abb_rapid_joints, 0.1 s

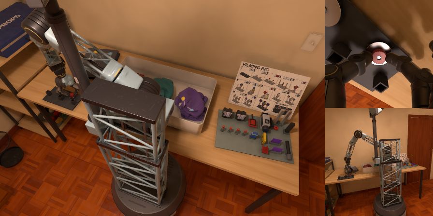R joints -93 54 -19 101 30 30 107, 196 657 49, 1 0 -100, 61 -79 1, 21, tips 0 -23 175, 30 95 176, 0 21 178, -30 95 177. Torso joints 580. Base. Camera -507 -310 1181, 57 22 -79, 36 -93 0
MoveAbsJ [-92.6,53.6,-18.8,100.8,29.5,30.1,107.2], vmax, fine, tool0;
g_MoveTo 20.6;
Set_thumb [0.0,-22.7,174.7];
Set_index [30.3,94.6,176.2];
Set_middle [0.0,21.2,178.0];
Set_ring [-30.3,94.9,176.6];
Set_torso [579.8];
Set_base [0.0,0.0,0.0];

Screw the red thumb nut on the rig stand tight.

MoveAbsJ [-93.1,53.8,-19.4,100.7,30.5,30.4,109.6], vmax, fine, tool0;
g_MoveTo 5.7;
Set_thumb [0.0,-4.4,167.3];
Set_index [30.3,95.3,176.3];
Set_middle [0.0,-11.4,163.1];
Set_ring [-30.3,94.8,176.6];
